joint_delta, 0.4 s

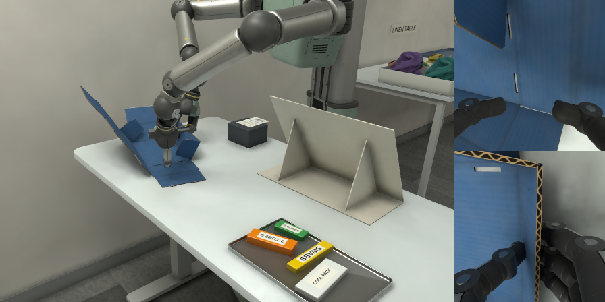R joints 87 33 -122 116 -53 -33 -22, 463 -135 789, 30 5 -95, -94 -15 -31, 0, tips 0 -11 145, 23 7 146, 0 5 147, -23 3 146. L joints 89 31 -123 81 -33 25 52, 576 101 813, -5 -50 -86, 8 86 -50, 40, tips 0 30 129, 23 -102 130, 0 -28 131, -23 -101 130. Torso joints 746. Base. Camera 822 1363 1361, -32 -87 -38, -94 34 2

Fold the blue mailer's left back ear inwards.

R503501501504497501504500t500512495i500493497m500492496r500492496 L484410470309454636363499t500500500i500498498m500500500r500498498 T498 B500500500
